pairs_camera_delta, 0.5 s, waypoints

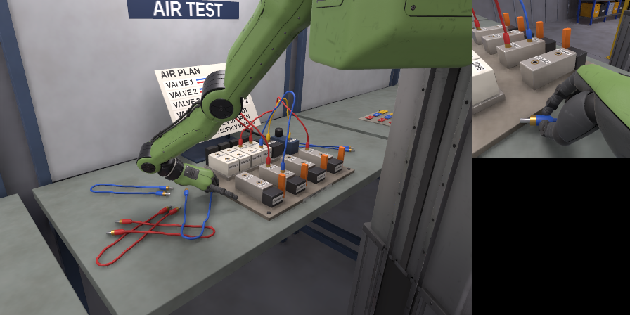R -85 100 1004, 22 57 80, 96 3 -28, 0, tips 20 41 122, 23 63 126, 6 34 91, -17 145 97. Base. Camera 1361, 0 -92 -39

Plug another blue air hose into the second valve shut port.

position x=+14 y=-12 z=+6 rotation rx=+0.7 ry=+5.9 rz=+0.4 thumb thumb_x=+1 thumb_y=+14 thumb_z=-6 index index_x=-2 index_y=-12 index_z=-4 middle middle_x=+0 middle_y=+0 middle_z=+0 ring ring_x=+0 ring_y=+0 ring_z=+0 | base forward=+0 left=+0 turn_left=+0.0
